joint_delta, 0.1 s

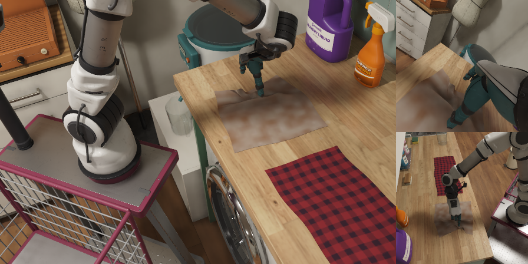R joints 85 19 29 117 32 58 -122, 568 -410 992, 0 0 -100, 71 70 0, 69, tips 15 -11 123, 15 101 125, 6 43 74, -10 40 66. Camera -238 -686 1668, 61 35 -71, 40 -91 -11

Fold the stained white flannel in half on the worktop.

R486491498505487486518494t500504501i500500500m500500500r500500500
